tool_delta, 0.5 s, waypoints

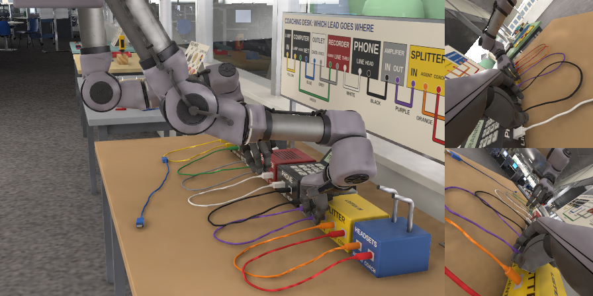R 201 449 1113, 8 96 28, -39 -23 89, 6, tips 17 39 123, 22 60 125, 5 59 125, -12 42 55, -28 40 51. L 87 398 1307, 26 96 -13, -39 22 90, 29, tips 15 -25 125, 22 -69 125, 5 -69 125, -11 -40 66, -27 -38 60. Base. Camera 1291, 0 26 97, 100 0 0

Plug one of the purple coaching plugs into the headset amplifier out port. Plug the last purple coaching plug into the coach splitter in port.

R494498499502498504494t502527486i499482493m500485492r500500500l500500500 L496499500500500500501t500500500i500500500m500500500r500500500l500500500 B500500500
